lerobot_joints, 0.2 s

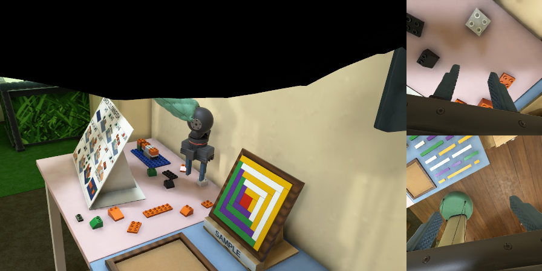R joints 65 71 -41 122 -84 115 -132, 600 -435 617, 0 0 -100, 0 -100 0, 110. L joints 73 46 -107 80 80 -62 74, 818 381 78, -1 5 -100, 57 -82 -5, 47. Torso joints 886. Base. Camera 423 -633 672, 35 86 -38, 93 -35 6
{"right_j1.pos": 64.8, "right_j2.pos": 71.4, "right_j3.pos": -41.5, "right_j4.pos": 121.7, "right_j5.pos": -83.9, "right_j6.pos": 114.7, "right_j7.pos": -131.7, "right_grip.pos": 100, "left_j1.pos": 73.3, "left_j2.pos": 46.0, "left_j3.pos": -107.0, "left_j4.pos": 80.1, "left_j5.pos": 80.1, "left_j6.pos": -61.6, "left_j7.pos": 73.9, "left_grip.pos": 43, "t1.pos": 885.6, "forward.pos": 0.0, "left.pos": 0.0, "turn_left.pos": 0.0}

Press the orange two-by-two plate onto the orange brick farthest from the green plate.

{"right_j1.pos": 64.7, "right_j2.pos": 71.4, "right_j3.pos": -41.5, "right_j4.pos": 121.8, "right_j5.pos": -83.9, "right_j6.pos": 114.6, "right_j7.pos": -131.7, "right_grip.pos": 100, "left_j1.pos": 72.5, "left_j2.pos": 41.9, "left_j3.pos": -106.3, "left_j4.pos": 78.1, "left_j5.pos": 80.9, "left_j6.pos": -60.7, "left_j7.pos": 66.0, "left_grip.pos": 43, "t1.pos": 886.4, "forward.pos": 0.0, "left.pos": -0.1, "turn_left.pos": 0.0}
